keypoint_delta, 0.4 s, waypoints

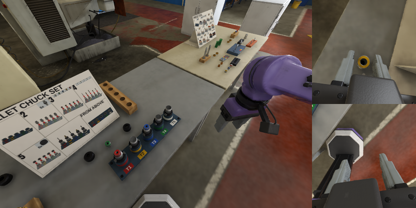R 247 369 227, 0 100 1, 98 0 19, 59. L -642 573 325, 31 77 56, 87 0 -49, 38. Base. Head 0 49. Camera 1473, 0 75 66, 100 0 0

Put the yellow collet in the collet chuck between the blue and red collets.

R500500500500499500500499500 L502504503 B500500500
